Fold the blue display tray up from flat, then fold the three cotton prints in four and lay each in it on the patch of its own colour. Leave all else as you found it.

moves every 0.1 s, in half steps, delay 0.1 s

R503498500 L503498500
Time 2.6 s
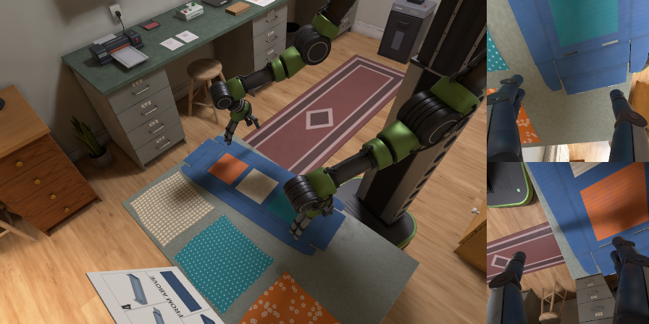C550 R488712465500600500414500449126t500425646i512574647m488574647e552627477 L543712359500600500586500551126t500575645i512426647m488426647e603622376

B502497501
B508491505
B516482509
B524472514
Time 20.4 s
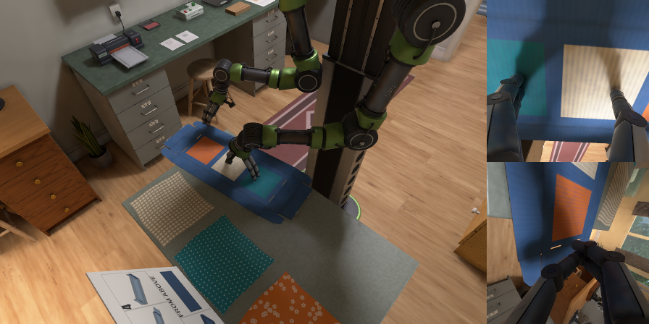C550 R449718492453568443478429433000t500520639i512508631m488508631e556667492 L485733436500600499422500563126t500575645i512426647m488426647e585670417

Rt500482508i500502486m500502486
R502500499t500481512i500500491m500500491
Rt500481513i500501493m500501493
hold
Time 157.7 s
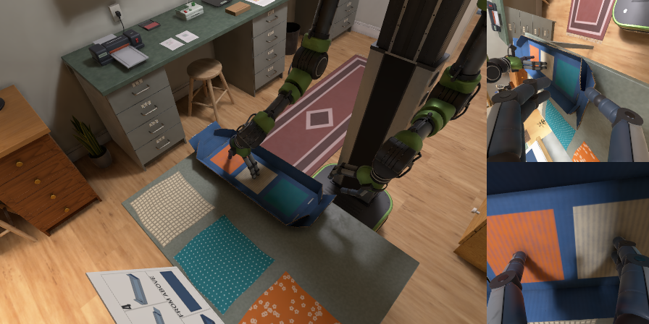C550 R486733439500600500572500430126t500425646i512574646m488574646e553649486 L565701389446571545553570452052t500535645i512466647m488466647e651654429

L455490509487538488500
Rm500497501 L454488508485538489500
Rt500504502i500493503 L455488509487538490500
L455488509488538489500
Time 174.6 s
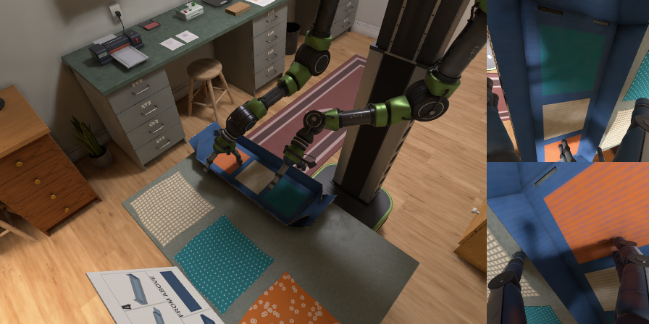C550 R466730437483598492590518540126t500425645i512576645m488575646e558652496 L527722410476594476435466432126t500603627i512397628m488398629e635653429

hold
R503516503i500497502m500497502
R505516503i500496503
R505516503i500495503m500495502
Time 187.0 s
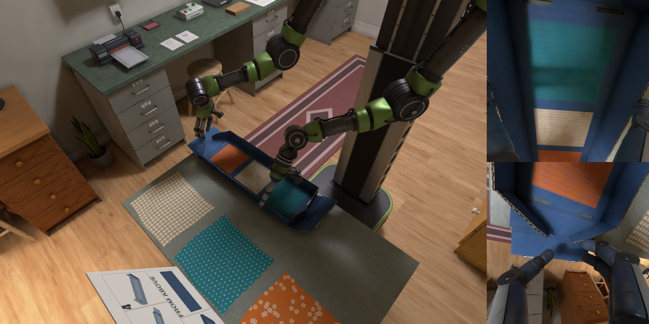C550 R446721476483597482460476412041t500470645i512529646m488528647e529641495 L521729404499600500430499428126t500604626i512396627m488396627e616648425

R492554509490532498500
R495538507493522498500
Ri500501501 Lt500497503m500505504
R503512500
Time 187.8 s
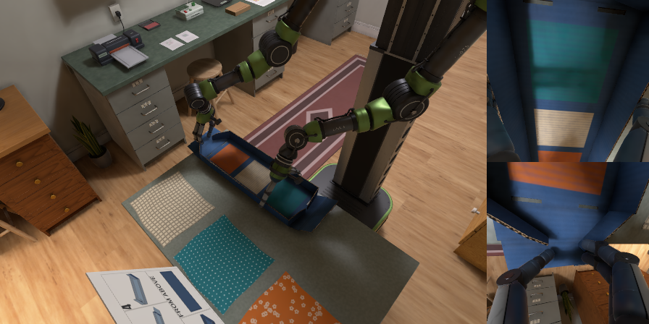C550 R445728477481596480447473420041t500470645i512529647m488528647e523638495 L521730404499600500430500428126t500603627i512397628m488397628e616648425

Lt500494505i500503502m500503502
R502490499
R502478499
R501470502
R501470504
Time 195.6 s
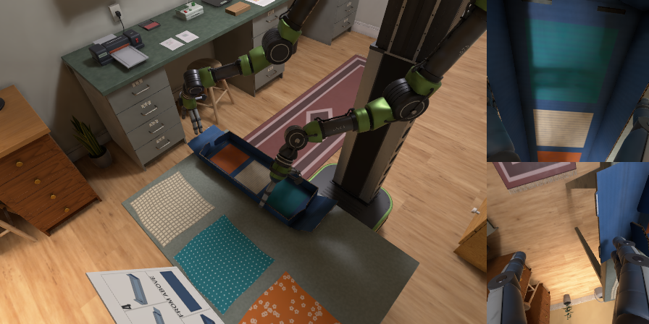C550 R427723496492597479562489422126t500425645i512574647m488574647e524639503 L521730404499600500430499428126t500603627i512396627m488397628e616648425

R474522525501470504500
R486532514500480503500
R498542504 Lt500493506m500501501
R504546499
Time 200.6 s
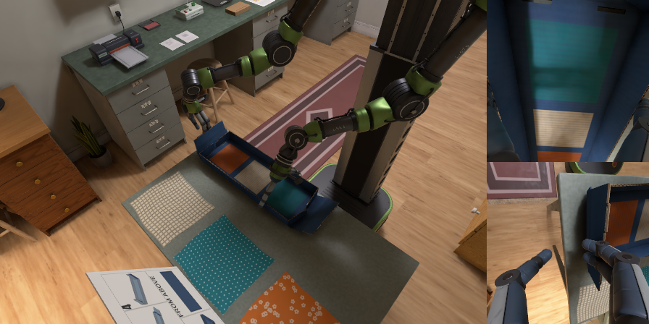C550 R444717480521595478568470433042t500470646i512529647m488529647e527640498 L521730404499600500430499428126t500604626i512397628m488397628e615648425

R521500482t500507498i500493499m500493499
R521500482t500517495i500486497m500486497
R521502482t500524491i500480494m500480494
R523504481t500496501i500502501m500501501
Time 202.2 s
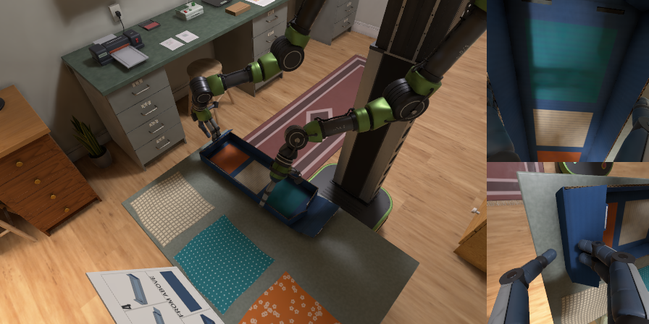C550 R455719469523594477567467434033t500474645i512524646m488524646e535644496 L521730404498600499430498428126t500601628i512398629m488397628e616648425

R518518484
R515518487499500498500i500505501 L507512502m500505504
R514516488
R513516491
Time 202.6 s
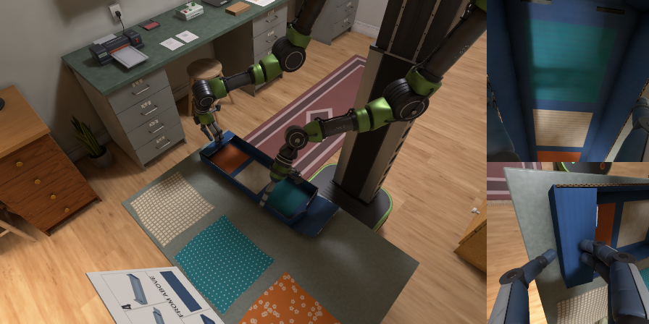C550 R457722466524594476567466434036t500474645i512527647m488527647e536645495 L521730404498600499430498428126t500601628i512397628m488396628e616648425

R510514494m500501500
Ri500498499
Ri500497499
R504504499i500497499m500500501
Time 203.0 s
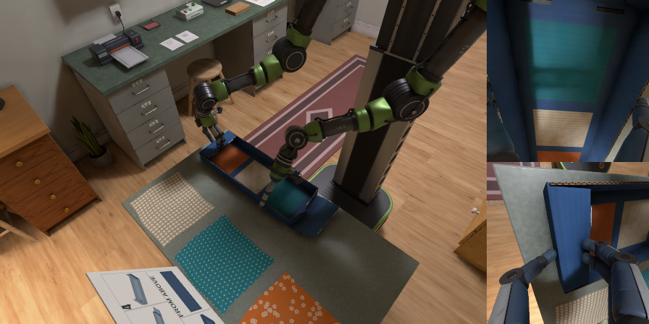C550 R458723465524594476567466434037t500474645i512528647m488527647e536645495 L521730404498600499430498428126t500601628i512397628m488397628e616648425

Rt500501500i500499500m500500501
Rt500505499i500496499m500496499
Rt500509498i500493499m500493498
hold
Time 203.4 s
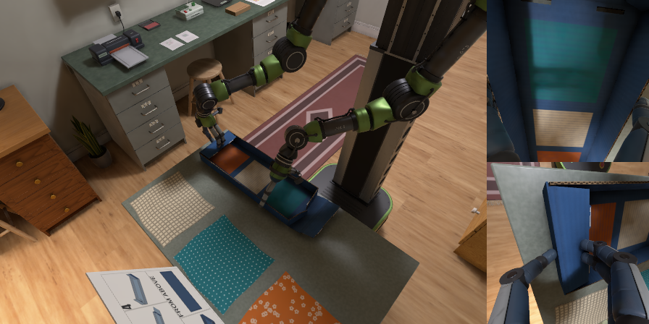C550 R458724465524594476567466434033t500476645i512525646m488526646e536645495 L521730404498600499430498428126t500601628i512397628m488397628e616648425

R503502500503500503500t500513496i500491498m500490498
R503502500511500509500t500516494i500489497m500489497 Lt500497503i500501501m500505504
R504504499517500517500t500513496i500492498m500492498
R505506496521500522500t500510497i500496499m500495499
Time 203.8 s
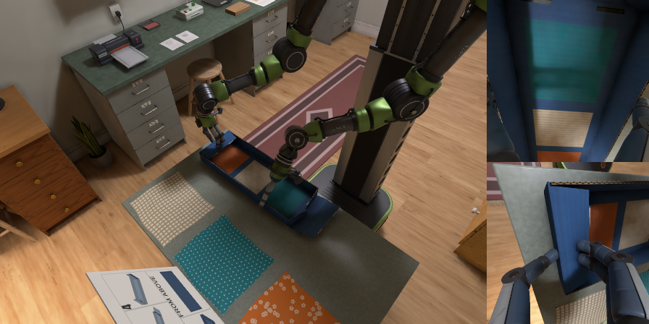C550 R458724466522595479568469433022t500479644i512518645m488518645e537645495 L521730404498600499430498428126t500602627i512397628m488397628e616648425

R508506494524500525500t500504500i500502501m500501501
R508508494525500526500t500502500m500502501
R508510494525500526500 Lt500494505m500503503
R508512494525500526500t500502500i500503501m500503502
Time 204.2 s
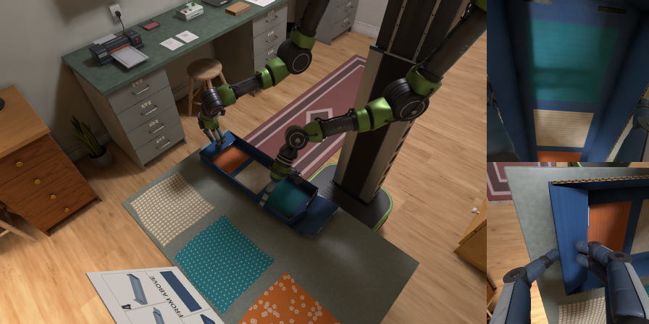C550 R458725465509599491571487431022t500479645i512519645m488518645e542647493 L521730404498600500430498428126t500603627i512396628m488398628e616648425

R507514496525500526500t500501500 L506512500
R507514496525500526500t500501500i500503501m500503501
R506512498521500522500t500501500
Rt500501500m500502501
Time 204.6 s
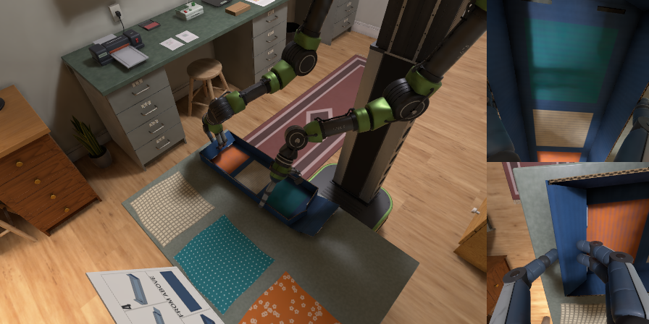C550 R459726465494600505571508430027t500478645i512522646m488521646e546648492 L521730404498600499430498428126t500603627i512396627m488396627e616648425

Rt500501500
R503506500t500501500
Ri500501500
Lm500506505
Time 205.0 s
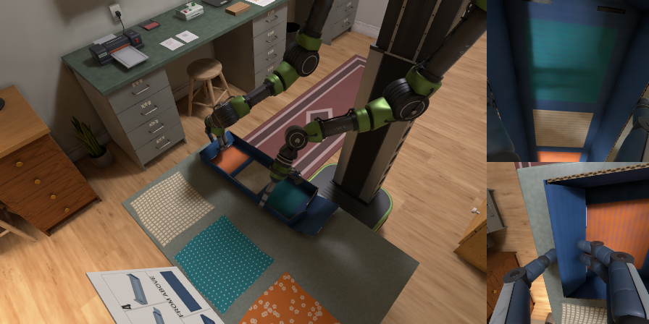C550 R459726465491599508571512430028t500477646i512522646m488522646e546648491 L521730404498600499430498428126t500603627i512396627m488396627e616648425

R503506500503500500500t500503499i500499500m500499500
R500512503508500506500t500506498i500497499m500497499
R498520504514500514500
R497524505518500519500
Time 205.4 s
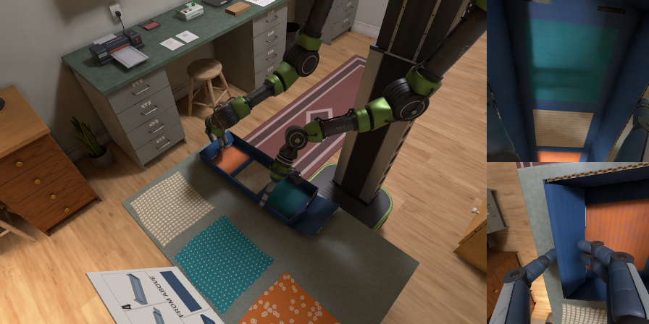C550 R458728465487598512570517431024t500480645i512521645m488521645e546648491 L521730404498600499430498428126t500603627i512396627m488396628e616648425

R497522505518500519500i500498500
R497516505517500517500
R497512505516500515500t500501499m500498500
R498508504513500512500
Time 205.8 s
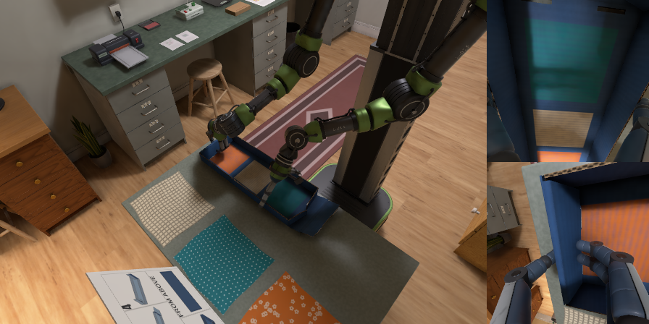C550 R458730466480596520568528433023t500481644i512521645m488521645e546647488 L521730404498600499430498428126t500603627i512396627m488397628e616648425

R497508505511500509500m500498500 L506514500
Rt500502500
Lm500504504
hold
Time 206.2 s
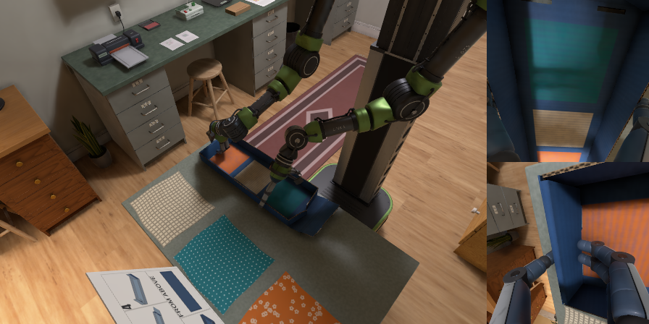C550 R458730465476594524567533434025t500481644i512523646m488523646e546647487 L521730404498600499430498428126t500603627i512396627m488395627e615648425

R498506507
R498506507501500502500
hold
Lm500507505
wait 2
R496506508492500491500 Li500503502m500504503
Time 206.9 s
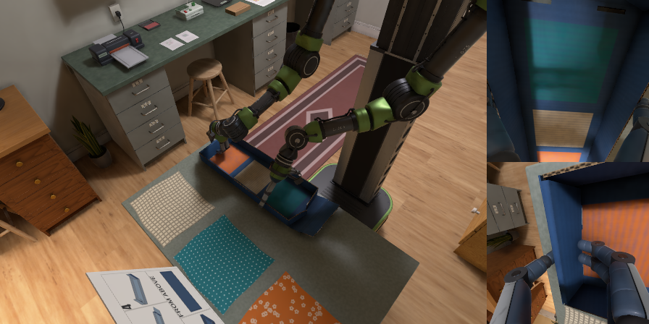C550 R458730466476594523567533434025t500481644i512523646m488523646e546647487 L521730404498600499430498428126t500603627i512396627m488397628e615648425

R495504510483500480500
R495502510475500474500
R495502510473500471500
R496500508473500471500 L507512499i500501500m500502502
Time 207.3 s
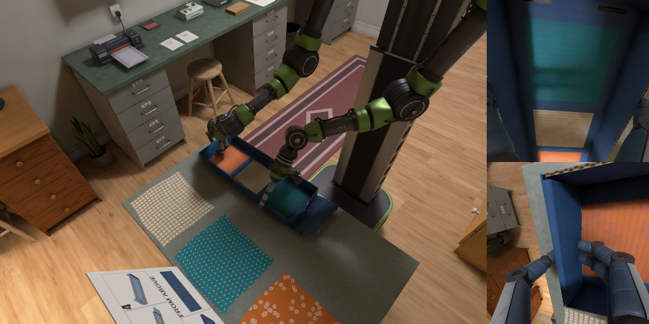C550 R458730466486598514570520432023t500482644i512523646m488522646e545647490 L521730404498600499430498428126t500603627i512397628m488398628e615648425

R495500507474500472500
R495500507478500477500t500501500i500496500m500496500
R497500505482500481500
R497500505488500489500i500496499 Lt500493505i500499499m500504503
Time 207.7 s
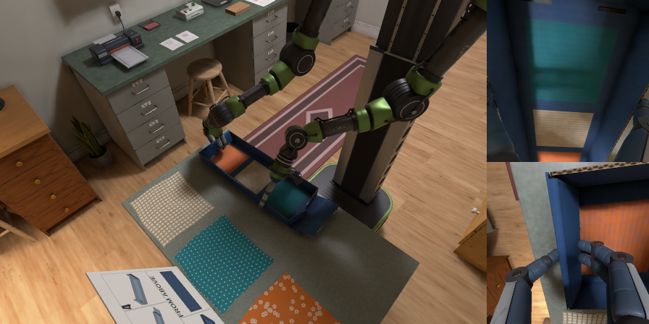C550 R457731466500600501571500430022t500483644i512522646m488522646e542647492 L521730404498600499430498428126t500603627i512398628m488396627e616648425

Rt500502500i500495499m500495499
hold
Ri500495499m500494499 Lt500496504i500501501m500504503
Rt500503499i500494499m500494499
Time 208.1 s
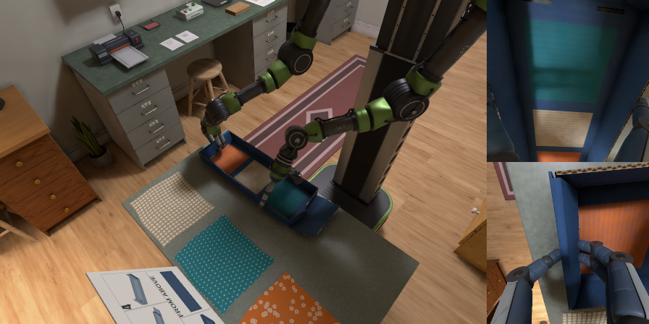C550 R457731467504600497571495430020t500484644i512521647m488521646e541646492 L520730404498600499430498428126t500601628i512397628m488397628e616648425

Rt500504498i500493498m500493498
Rt500505498i500493498m500492498
Rt500505498i500492498m500492498 Lt500493506m500502502
Rt500506498m500491497
Ri500491498
Rt500507497i500490497m500490497
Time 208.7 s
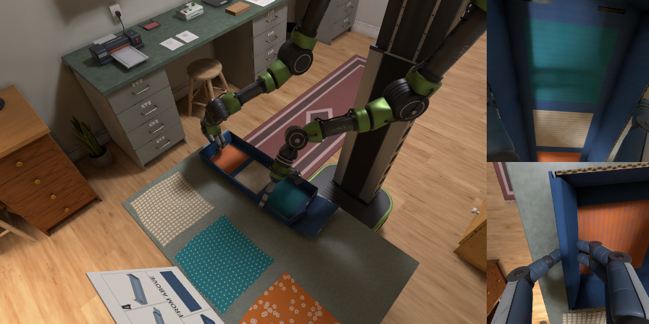C550 R457731467504600496571495430017t500486644i512520647m488520646e541646492 L521730404498600499430498428126t500603627i512396627m488396627e616648425

Rt500508497
Rt500509497i500489497m500489497
Rt500510496i500489496
Ri500488496m500488496
Rt500511496m500487496
Rt500512495i500487495
Ri500486495m500486495
Rt500513494m500485495
hold
Rt500515493i500485494m500484494
hold
Rt500516493i500483494m500483494
hold
Rt500517492i500482493m500482493
Rt500518491m500481493
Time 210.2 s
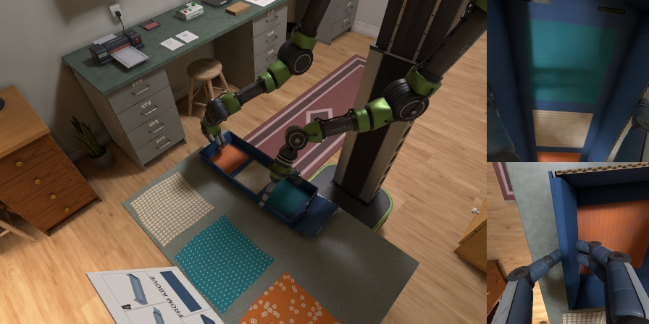C550 R457731467504600496571495430016t500486643i512519646m488519646e541646492 L521730404498600499430498428126t500603627i512396627m488396627e616648425

hold
Rt500519490i500480492m500480492
hold
R497498503497500497500t500521490i500479492m500479492
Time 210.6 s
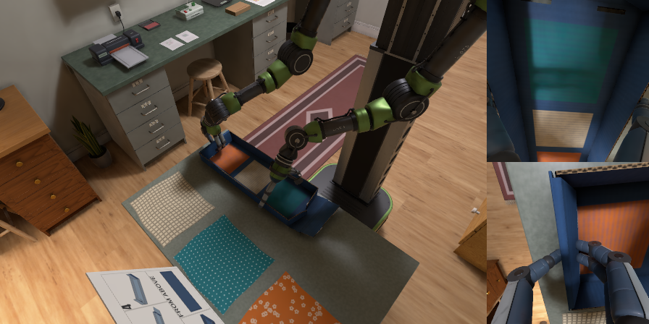C550 R457731467504600496571495430015t500486643i512519646m488519646e541646492 L521730404498600499431498428126t500603627i512396627m488396627e616648425

R497498503492500491500 L508512501
R497496505488500486500t500522489i500478491m500478491
R497496505484500485500
R498496504483500483500t500522488i500477490m500477490
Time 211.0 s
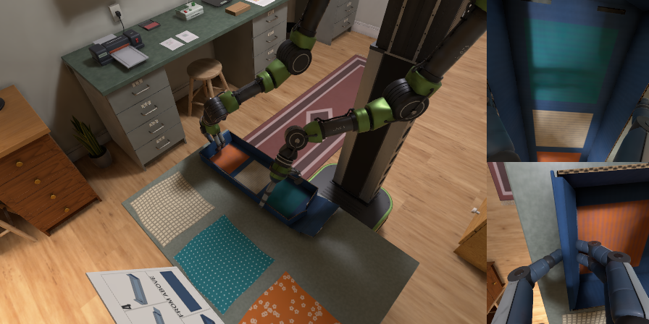C550 R457731467509599492571488431014t500488643i512518646m488518646e539646493 L520730404498600499431498428126t500603627i512396627m488396627e616648425

R497494503483500483500
R498494501483500483500 Lt500494505i500503503m500505504
R498494501483500483500
R500494500483500483500
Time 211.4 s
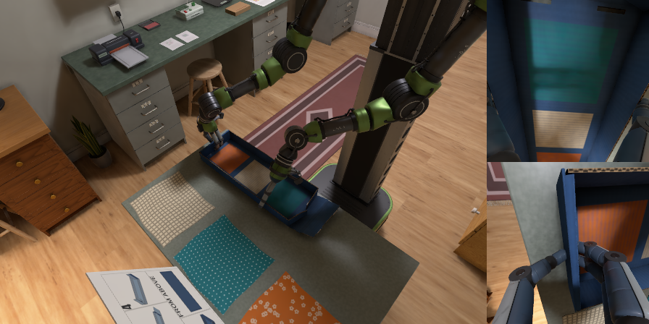C550 R456731467518597483569475432003t500491641i512512644m488511644e535644494 L521730404498600499430498428126t500603626i512395626m488396627e616648425

R500494500486500486500
R502494499489500491500
R502494499
L507512502i500505504m500503503
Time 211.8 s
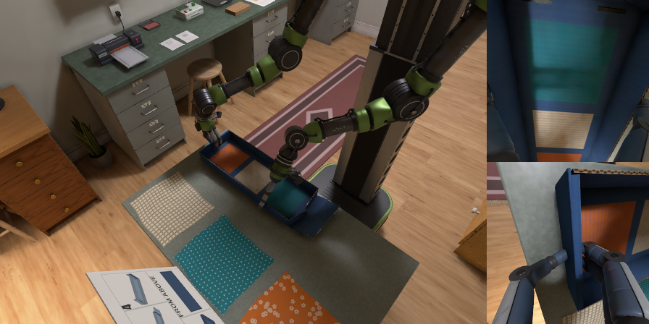C550 R456731467525594476567465434003t500492640i512512644m488512645e532643495 L521730404498600500430499428126t500604626i512395626m488396627e616648425

R502496499499500498500t500518492i500483492m500483492
L507510502
Lt500493506i500503502m500505504
R504496499
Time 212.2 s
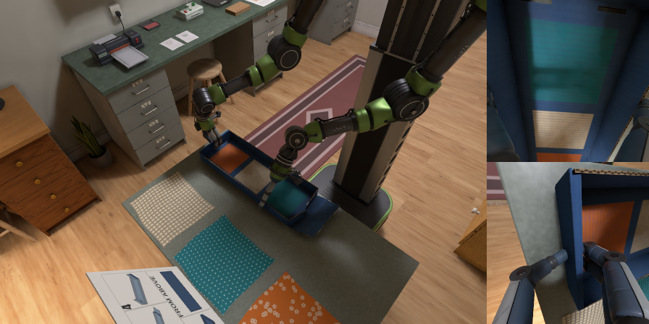C550 R456731468526593475567464435003t500492641i512513645m488513645e531642495 L521730404499600500431499428126t500604626i512397628m488396627e616648425

Rt500517492i500482491m500481491 L507512502
hold
L506512500t500492507i500501500m500502502
L506510500
hold
R503498497501500502500 Li500499499m500504503
R505498496509500508500
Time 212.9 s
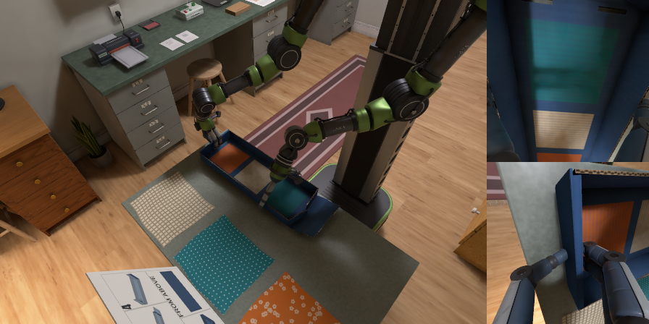C550 R456730468526593475567464435003t500492641i512513645m488512645e531643495 L521730404499600500431499428126t500604626i512398628m488396627e616648425

R506498495518500519500
R509498495525500526500
R509496495529500531500 Lm500502502
R509498495530500532500
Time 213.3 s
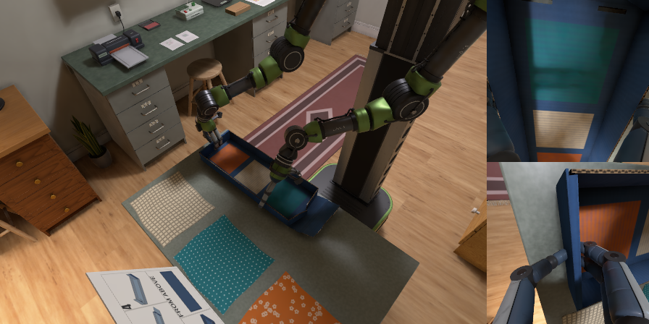C550 R456731467517597484570477432003t500492642i512512645m488512645e537645494 L521730404499600500430499428126t500604626i512397628m488397628e616648425

R508498494531500534500
R508498494531500534500
R508498494531500534500 L506510500
R508498494530500532500
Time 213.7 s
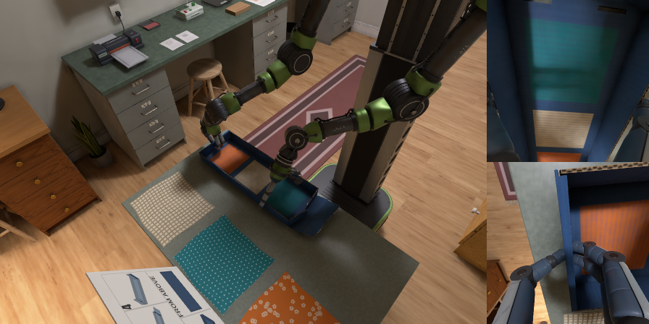C550 R457731467497600503571504430004t500490643i512511644m488511644e543647492 L521730404498600499430498428126t500604626i512397628m488396627e616648425

R506500495527500529500t500520489i500485493m500484492 L506512500
R506500495522500523500
R505500496517500517500
hold
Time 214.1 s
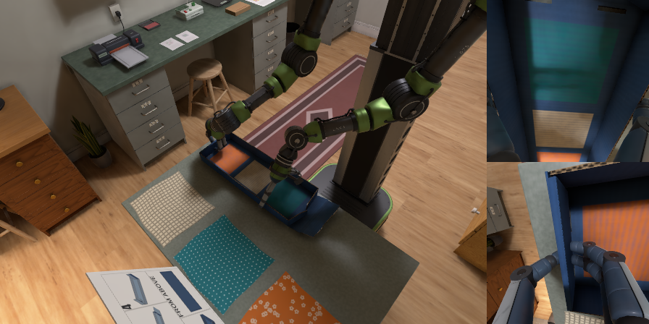C550 R457731467485598515570521432004t500489643i512510644m488510644e545647489 L521730404498600499430498428126t500604626i512396627m488396627e616648425

Rt500522487i500486494m500485493
R502498499
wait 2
Rt500512494i500493497m500493497
Rt500499500i500499500m500499500
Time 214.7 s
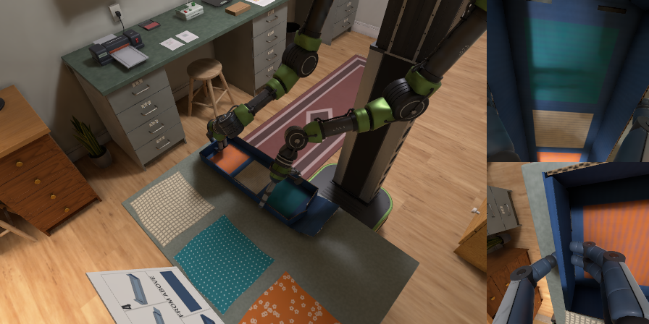C550 R457731467482597518569525432004t500489643i512510644m488510644e545647489 L521730404498600499430498428126t500604626i512396627m488396627e615648425

Rt500499500i500501500m500501500
Rt500498500i500503500m500503500
hold
hold
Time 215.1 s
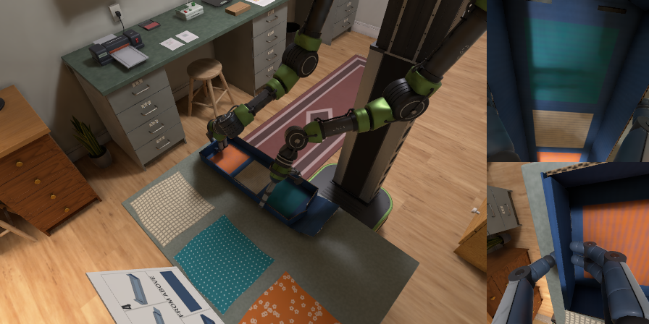C550 R457731467482597518569526432010t500486644i512512644m488512644e545647489 L521730404498600499430498428126t500604626i512396627m488396627e615648425

Rt500500499i500501500
Ri500499500
Ri500499500
R500496500499500498500
R500486500495500494500m500499500 Lm500505504
R500472500489500491500
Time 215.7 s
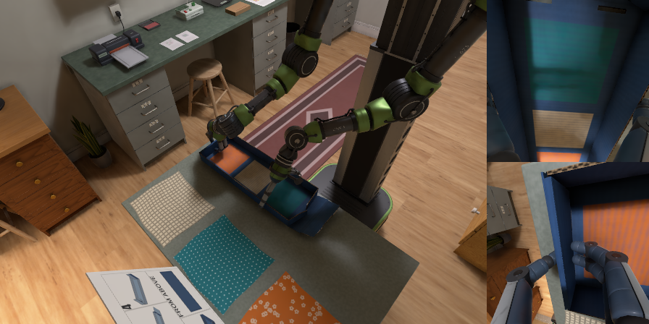C550 R457730467484597517569524432011t500485643i512513644m488513644e545647489 L521730404498600499430498428126t500604626i512396627m488396627e615648425

R500458503486500486500
R500446503483500483500
R497444505483500483500
R492448506484500485500 Lm500503502
